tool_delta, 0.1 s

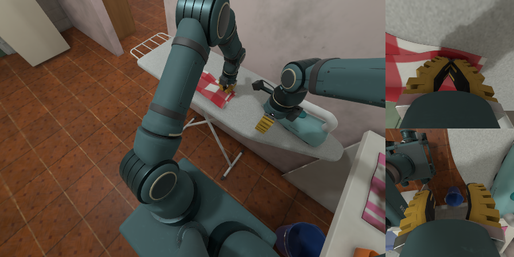R 250 447 275, 0 100 0, 65 0 76, 51. L 170 601 563, 0 100 0, 77 0 -64, 0. Camera 1494, 0 88 48, 100 0 0

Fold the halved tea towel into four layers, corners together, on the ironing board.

R500501500500500500499 L501509502500500500500
